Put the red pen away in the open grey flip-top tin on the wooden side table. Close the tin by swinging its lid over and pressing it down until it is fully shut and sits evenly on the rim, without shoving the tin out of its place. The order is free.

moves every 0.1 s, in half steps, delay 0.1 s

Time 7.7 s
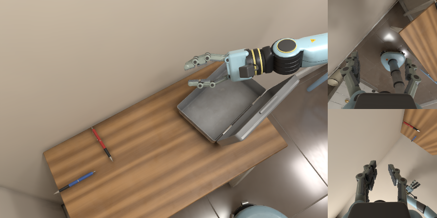C567 R507671346402521499514562422032e640641349 L434675206500600500527500596104e506644185

R504502500475530498500
R504504500475528498500
R504508502475528498500
R499514502475530498500
R496518500476530496500
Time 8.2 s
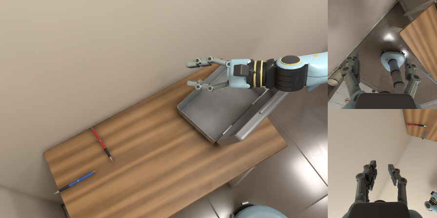C567 R507673347406526521491541409032e641653340 L434675206500600500527500596104e506644185

R489520500474528494500
R484520498473528493500
R474522494473526491500
R467526491471526490500
R456528486472524489500
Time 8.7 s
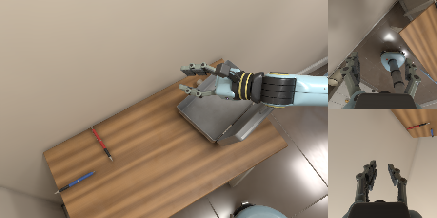C567 R502680346416540536470519407032e628672321 L434675206500600500527500596104e506644185

R449530481472524489500
R441530476471524486500
R432530472471522486500
R425526467472520484500
R421522461472520484500
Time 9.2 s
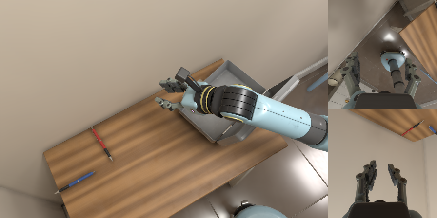C567 R485688338431561539452501412032e597681299 L434675206500600500527500596104e506644185

R415520459471520482500
R412520457471520482500
R411520455473518482500
R414522452475518481500
R415522450475518481500
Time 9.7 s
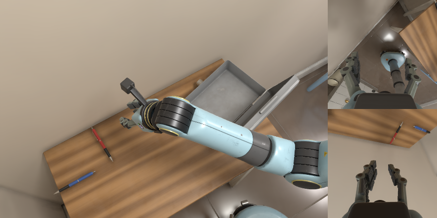C567 R461694326450581532436491424032e564671287 L434675206500600500527500596104e506644185

R415518448473516482500
R430512454476514484500
R450508464481512488500
R472504478488508493500
R490500492
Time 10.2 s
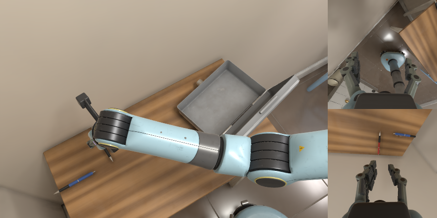C567 R445698314465591522426488434032e544655287 L433675206500600500527500596104e506644185

hold
hold
hold
hold
hold
R503500503
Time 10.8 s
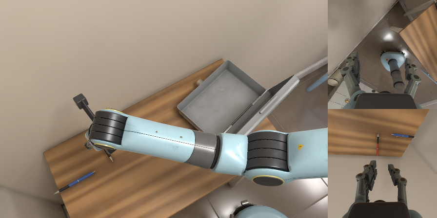C567 R445698313466592521426487434032e543652287 L434675206500600500527500596104e506644185

hold
R502500501
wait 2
R501500498 L500500500
R501510498e501510498 L500508500e500510500
R501524498e501524498 L502522501e500524500
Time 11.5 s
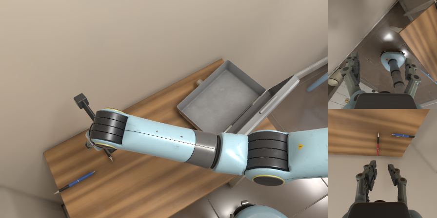C567 R445699314466592521426487434032e543653287 L433675206500600500527500596104e506644185

R501538498e501538498 L502538501e500538500
R500548500e500544500 L500548500e500546500
R502554501e500548500 L501554498e503550499
R502546501e500546500 L503548499e500546500
R500538500e500542500 L502540501e500542500
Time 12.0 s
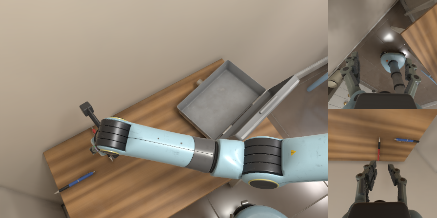C567 R445710314466592521426487434032e543662287 L434687206500600500527500596104e506654185

R500536500e498542499 L500536500e497540501
R501540498e500544500 L500540500e497542501
R501540498e500544500 L500542500e497542501
R500538500e500544500 L500542500e497542501
R502536501e500544500 L500542500e497542501
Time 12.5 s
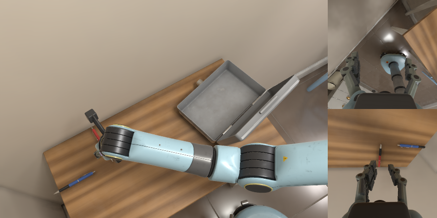C567 R445722313466592521426487434032e543676287 L433699206500600500527500596104e506668185

R502530501e498542499 L502536501e497540501
R500516500e498532499 L503522499e496528500
hold
L500498500500500500500
hold
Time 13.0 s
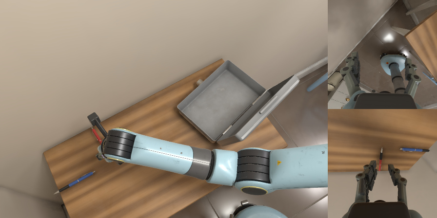C567 R445726314466592521426487434032e543683287 L433705206500600500527500596104e506674186

hold
hold
R503500499485542509500
R502498501470584520500
R502498501464600524500
R502498501463600526500
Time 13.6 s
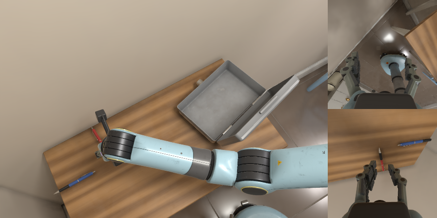C567 R445726314466592521408473471032e542682287 L433705206500600500527500596104e505673186

R501500498463600526500
R501500498462602523500
R498500499462602523500
R500498500464600524500
R500498500464600524500
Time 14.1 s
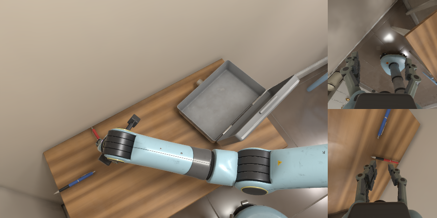C567 R445726314466592521435461565032e542682287 L433705206500600500527500596104e505673186

R500498500461602525500
R500500500461602525500
R503502499462602523500
R503500499464600524500
R503498499464600524500
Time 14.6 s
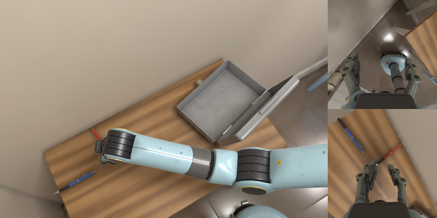C567 R445726313466592521525487596032e542682287 L433705206500600500527500596104e505673186

R502498501461602525500
R498498504465594522500
R490504520479560515500
R480508533
R478508532
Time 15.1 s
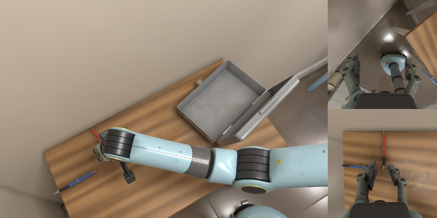C567 R444727315466592521582518555032e542681288 L433705206500600500527500596104e505673186

R485504522
R494502510
hold
hold
hold
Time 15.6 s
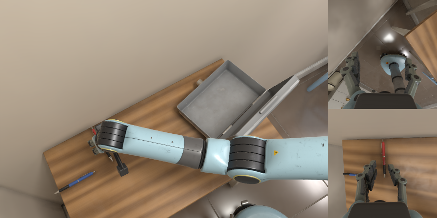C567 R440728320466591521582519554032e538676292 L433705206500600500527500596104e505674186

R498520499
R494540500500498500500
R494548500
R496544498
R499536497
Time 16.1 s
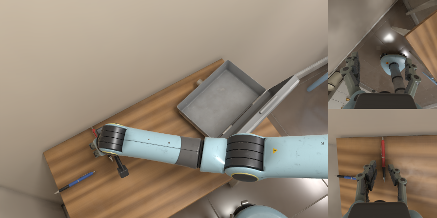C567 R439738320466592521582518554032e536673293 L433705206500600500527500596104e505674186

R498524499
R500514500
R503508499
R503508499
hold
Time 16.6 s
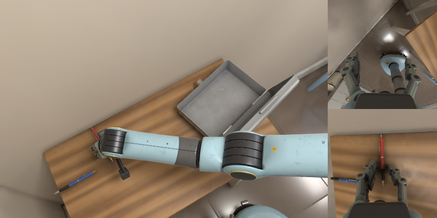C567 R439741320465591521582518554032e535671294 L434705206500600500527500596104e505673186

R501508498500500500475
hold
hold
hold
R499504497
